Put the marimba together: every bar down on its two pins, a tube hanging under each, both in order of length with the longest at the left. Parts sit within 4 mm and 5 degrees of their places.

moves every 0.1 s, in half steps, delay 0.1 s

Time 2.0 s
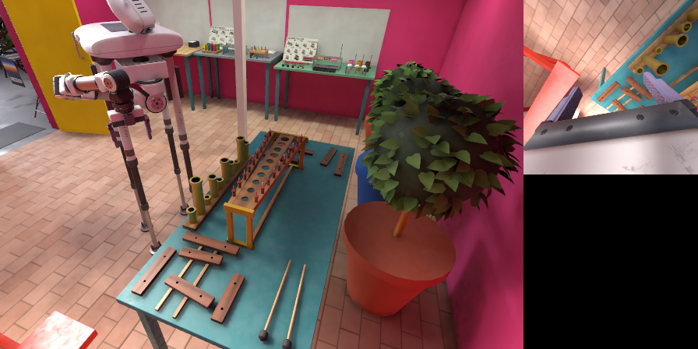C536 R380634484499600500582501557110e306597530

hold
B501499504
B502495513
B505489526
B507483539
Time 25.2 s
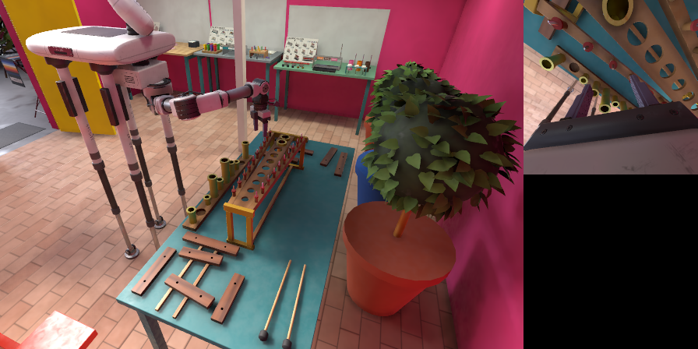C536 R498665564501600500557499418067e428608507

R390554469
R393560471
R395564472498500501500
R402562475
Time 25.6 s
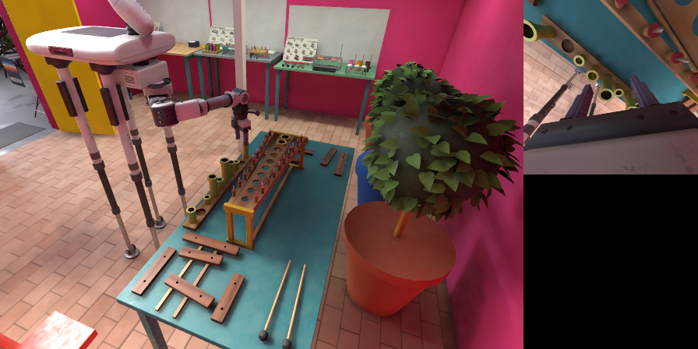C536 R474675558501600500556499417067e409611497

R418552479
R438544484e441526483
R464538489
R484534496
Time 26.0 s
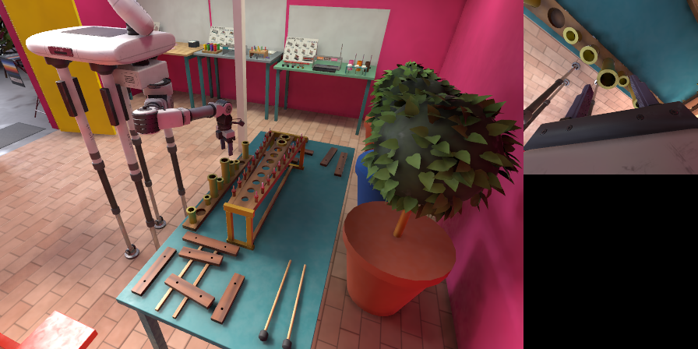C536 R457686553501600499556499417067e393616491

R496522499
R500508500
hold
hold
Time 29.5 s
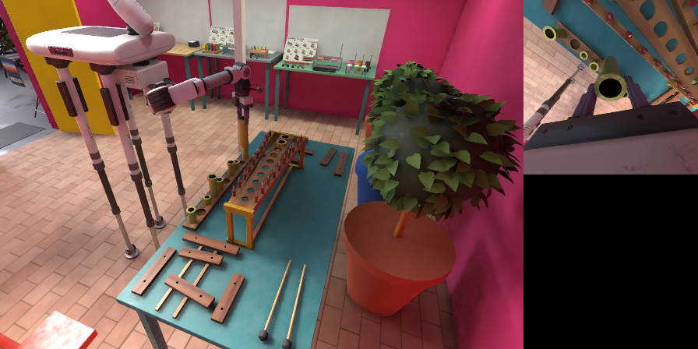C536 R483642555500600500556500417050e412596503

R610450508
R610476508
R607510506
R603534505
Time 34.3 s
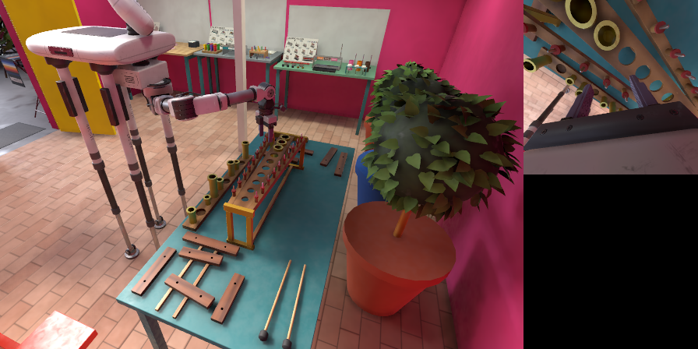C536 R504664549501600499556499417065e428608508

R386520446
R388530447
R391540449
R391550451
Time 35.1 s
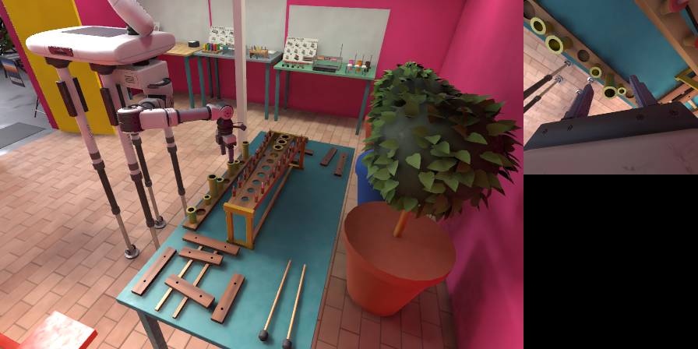C536 R459680529500600499556499417065e382613491

R422554465
R443546474
R467540484
R485536492
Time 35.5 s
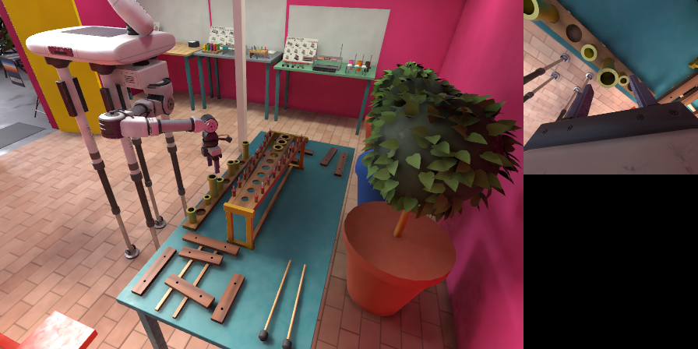C536 R444691522500600499556499417065e363619491

R498522499
hold
hold
hold
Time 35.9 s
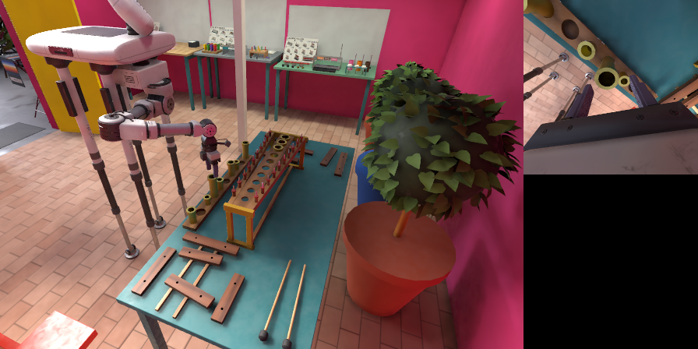C536 R444695522500600499556499417065e361622491

R495512503
R491526506499500498500
R491536506
R493540506
R497538503
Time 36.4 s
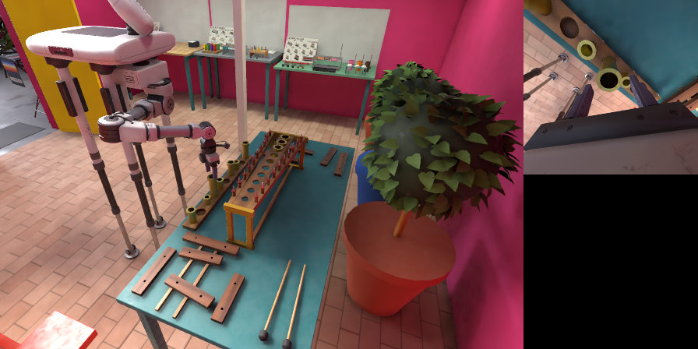C536 R442699523501600499556499417065e360624491

R498530501
R500516500
hold
hold
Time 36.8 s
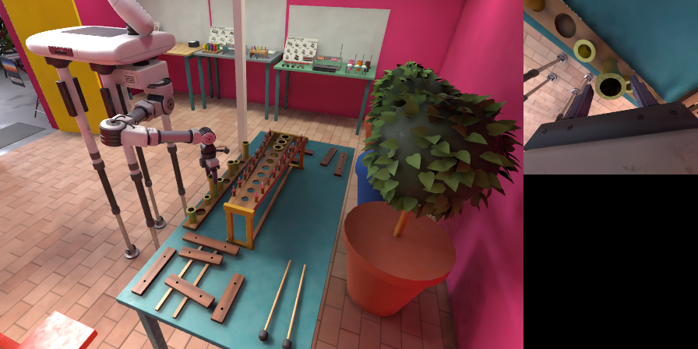C536 R442706523501600499556499417065e361627491

R500500500500500500470
hold
hold
hold
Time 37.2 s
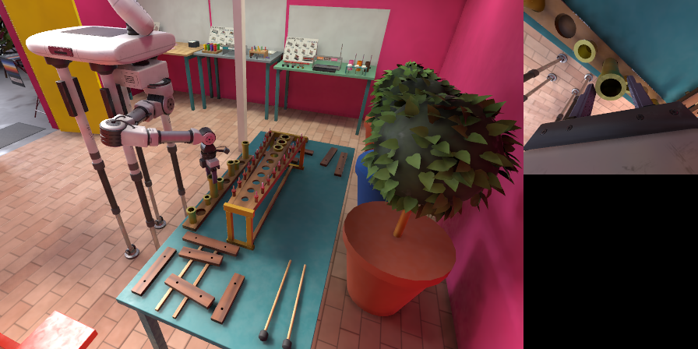C536 R442706523501600499556499417050e361627491

hold
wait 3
R500482500
R500460500
R502436499
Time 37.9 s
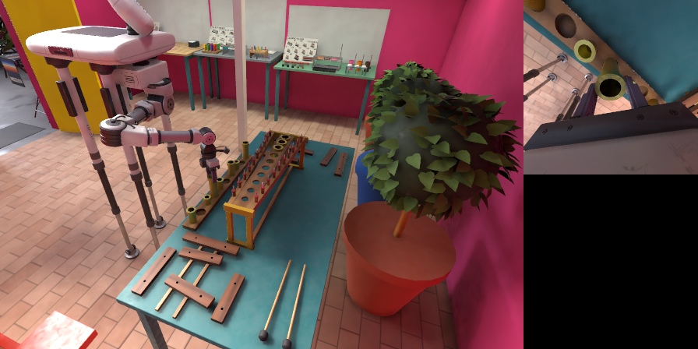C536 R442705523501600499556499417048e361626491

R507422502
R523410508
R543402513
R560398517e564458497
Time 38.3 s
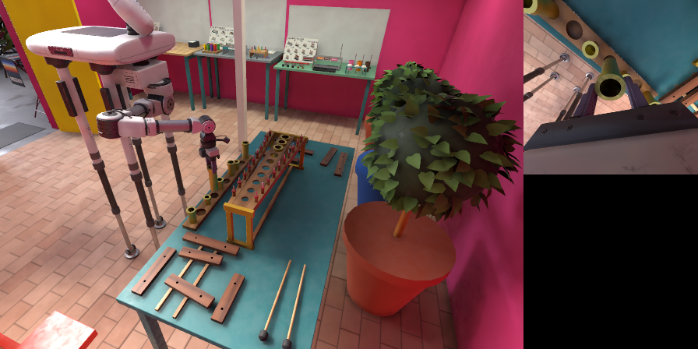C536 R444689524501600499556499417048e361618492

R569396519
R574394521
R576396521
R579398522
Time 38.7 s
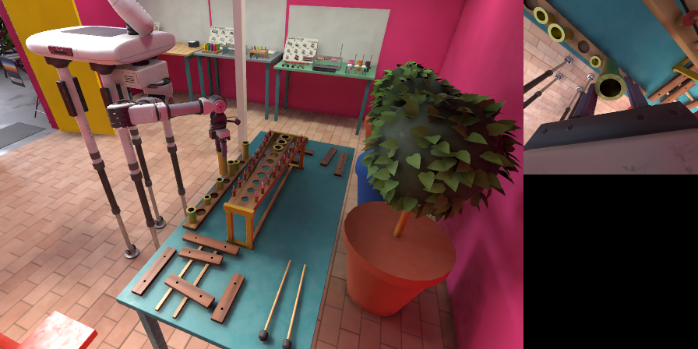C536 R457668527500600499556499417048e375608492

R581402524
R586406527
R592412527500500500500
R600424527
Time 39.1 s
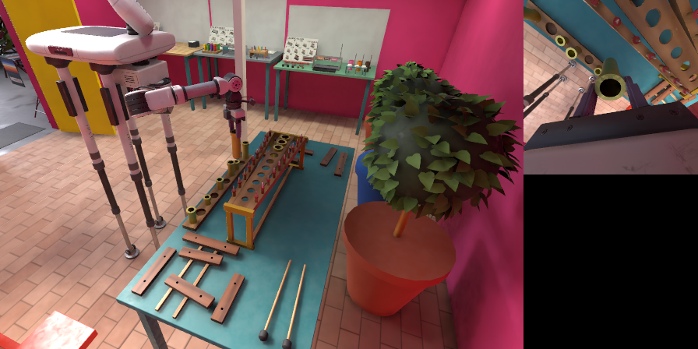C536 R474647532500600499556499417048e393598496

R605438528500500500500
R605466530
R603494530
R600520527
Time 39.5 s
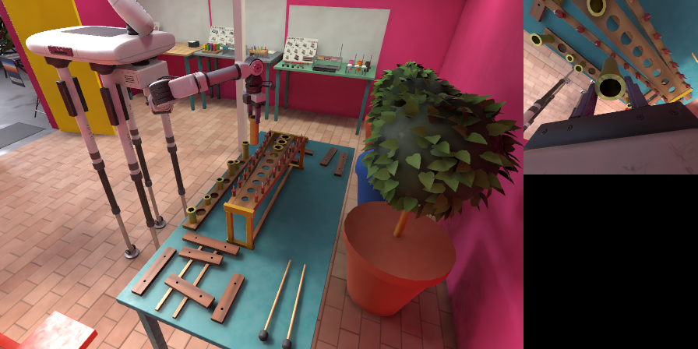C536 R496634538500600499556499417048e414592506

R596536526
R576542521
R554542515500500500500
R528540505
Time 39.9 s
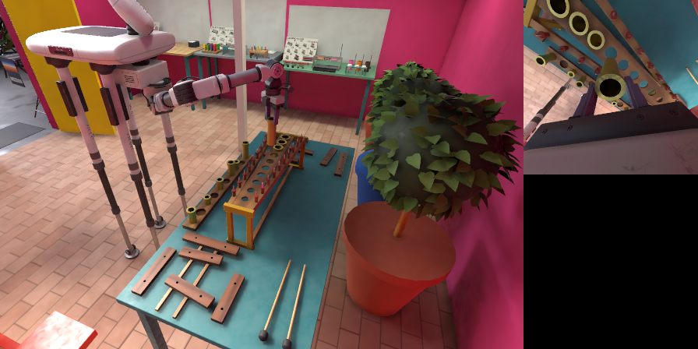C536 R515640543500600499556499417048e432596515

R510538499
R499524498
hold
hold
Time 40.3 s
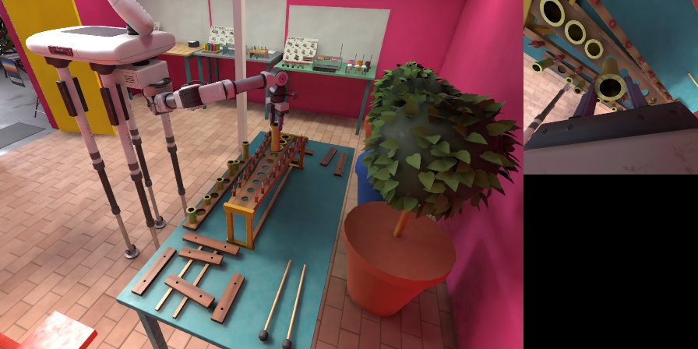C536 R519647544500600499556499417048e435600516

hold
R500510500
R498522501
R498528499
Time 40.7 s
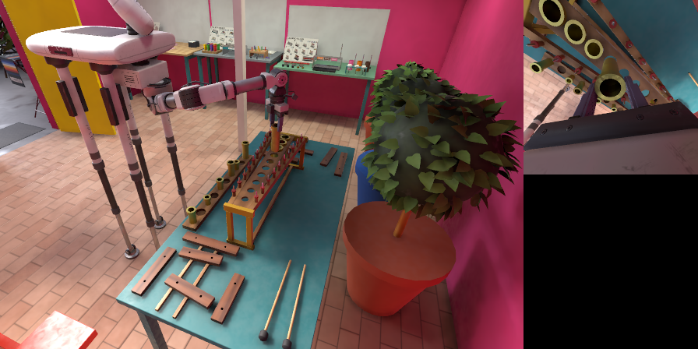C536 R519648544500600499556499417048e435600516

R498526499
R498524501
R499528502
R500542500
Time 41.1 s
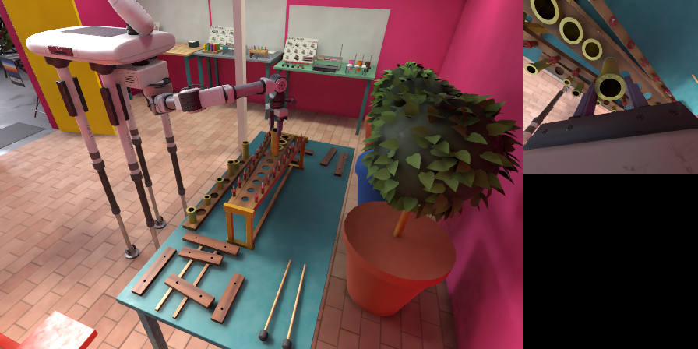C536 R518654544500600499556499417048e435603514

R500560500
R502582499
R500596500
R500592500
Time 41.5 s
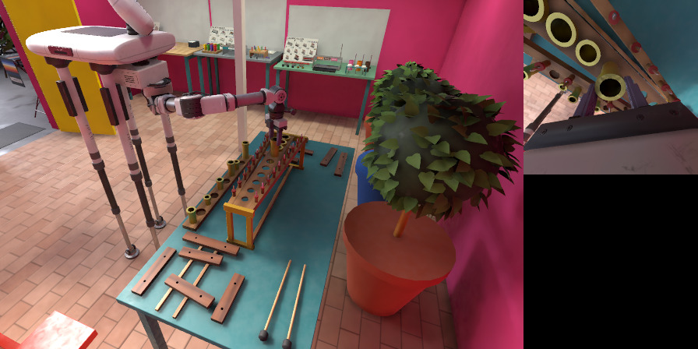C536 R518668544499600499556500417048e435608512

R500576500
R500550500501500498500
R502532499
R502514499
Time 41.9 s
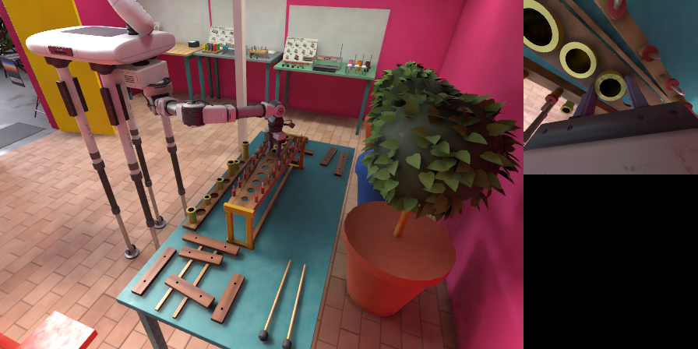C536 R518682544500600499556499417048e436616511

R502504499
hold
hold
R500500500
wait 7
R500500500500500500514
R500500500500500500509
hold
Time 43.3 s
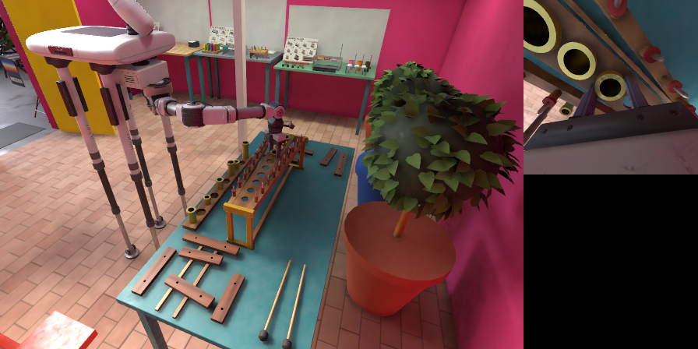C536 R518683544500600499556499417048e435617511

hold
hold
hold
R500496500
R500484500
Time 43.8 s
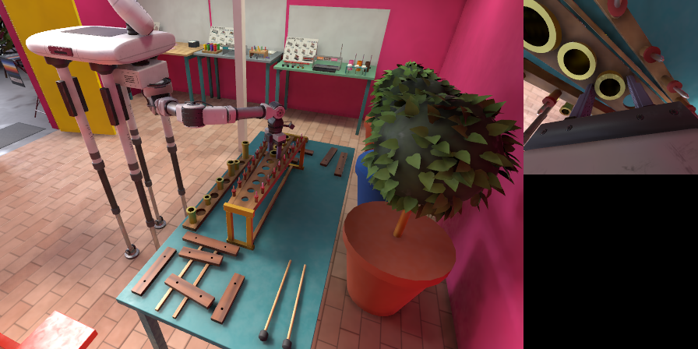C536 R518683544500600499556499417057e435617511

R500470500
R496458507
R491450519500502500506
R479442539
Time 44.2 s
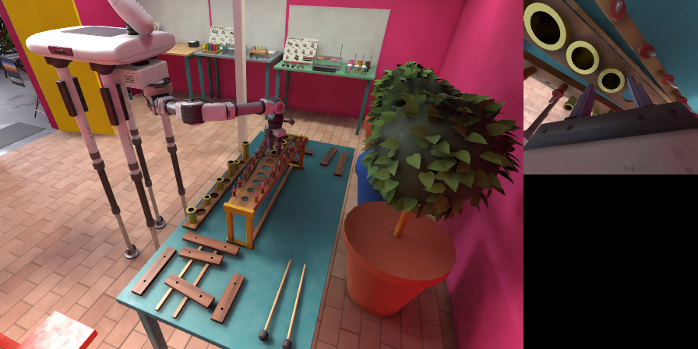C536 R517677545500600500556499417057e435614511

R468436556
R460442567
R458456574
R452482583
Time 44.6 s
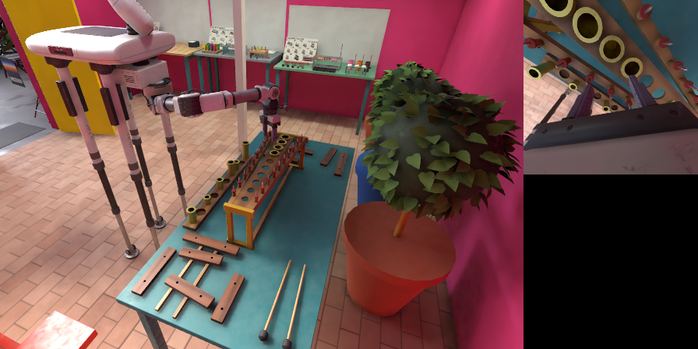C536 R511664557501600499555499417063e433606512

R447508595
R444530600
R444544600
R446558598
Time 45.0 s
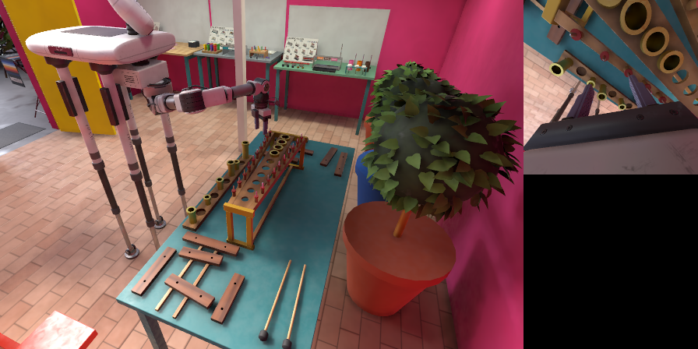C536 R500667576501600499555499417063e435603514

R446566593
R448568593500498500500
R448568591
R449570588
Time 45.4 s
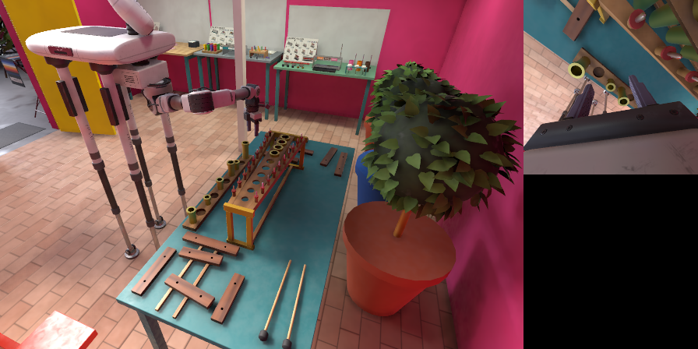C536 R489680596501600499556499417063e442606520

R454566583
R461556571
R469546554
R483540529
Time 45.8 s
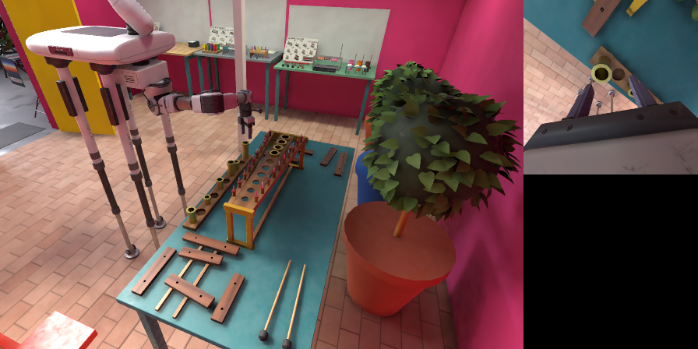C536 R480693612501600499556499417063e451611529

R493534512
R499520502
R500506500
hold
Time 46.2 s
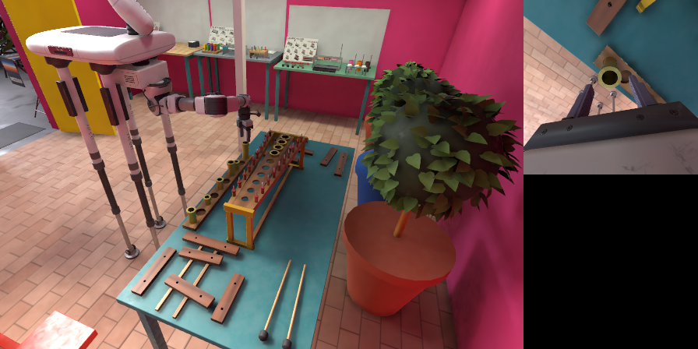C536 R479699614501600499556499417063e454615533

hold
R498514501
R498528501
R498538501
R498538501
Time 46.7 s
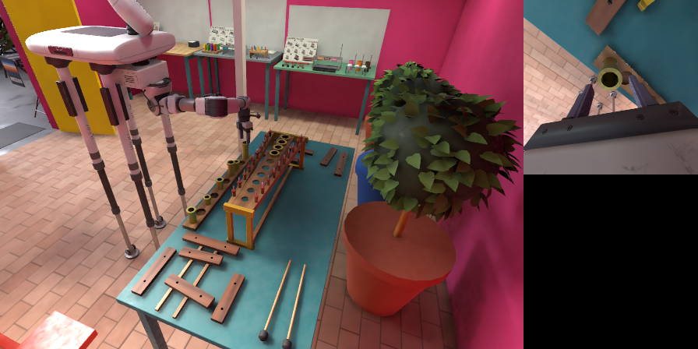C536 R478703614501600499556499417063e455616533

R498536501
R500528500
R500516500
hold
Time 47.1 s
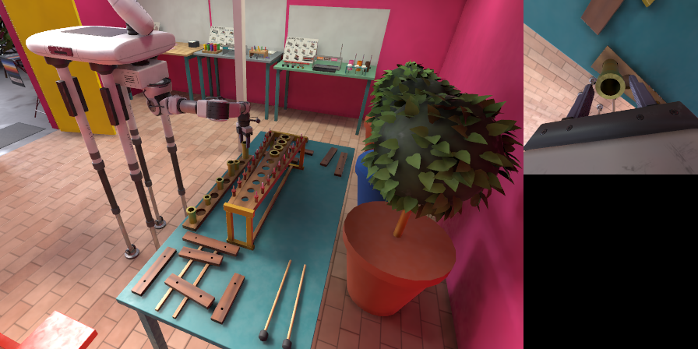C536 R478710614500600499556499417063e456620534

hold
R500500500499500502470
hold
R500502500500500500500
R500500500
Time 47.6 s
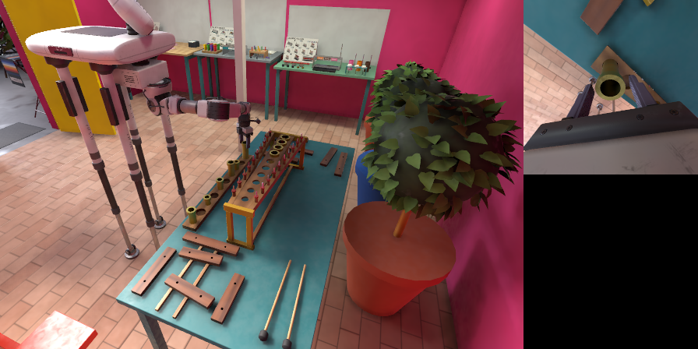C536 R478710614499600499556499417061e456621534

hold
hold
hold
hold
R500482500
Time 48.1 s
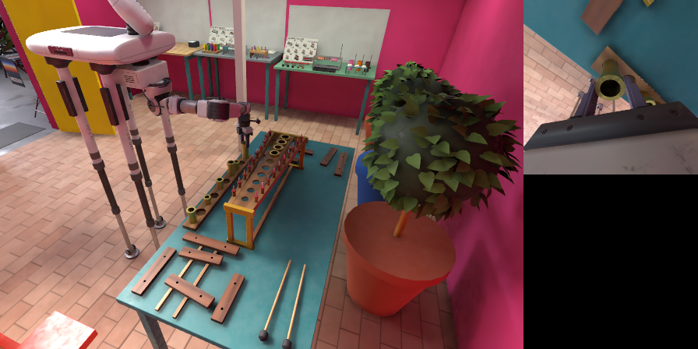C536 R478710614500600499556499417046e456621534

R502460499
R503444495
R504436484
R514426467
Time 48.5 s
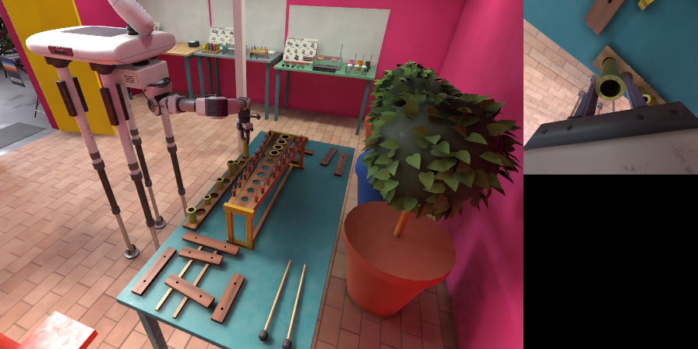C536 R478702614500600499556499417046e455617533

R522416451
R527406437e455462454
R527400431
R528398428
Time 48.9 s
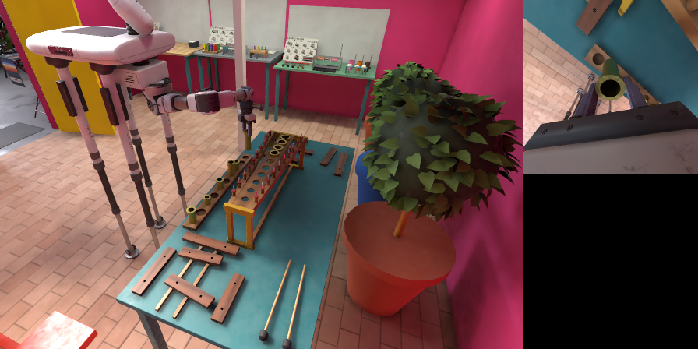C536 R483684603500600499556499417046e448608525

R530398428
R530398428
R530400428e465494470
R532402425e472504472
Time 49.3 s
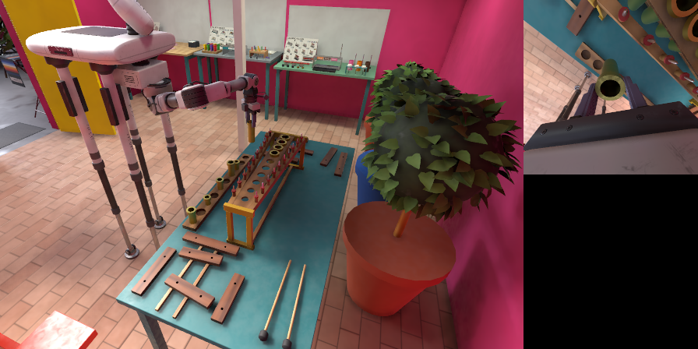C536 R489662588500600499556499417046e437600517

R533408421
R535414416
R538422409
R540436404
